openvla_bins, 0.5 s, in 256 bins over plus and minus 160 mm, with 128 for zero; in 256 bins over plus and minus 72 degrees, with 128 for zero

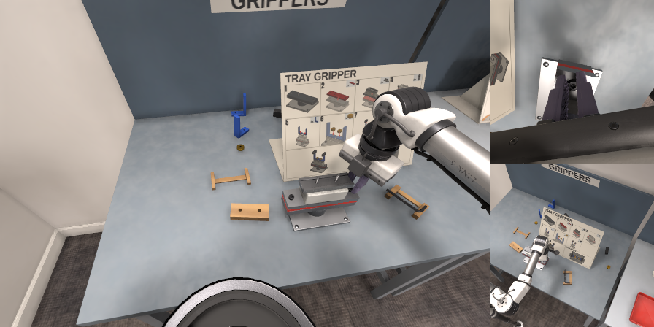R 267 55 551, -1 67 74, 58 61 -55, 12. Base. Camera 527, 0 -68 -74

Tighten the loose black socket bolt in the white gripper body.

128 129 127 128 159 161 0 128 128 128
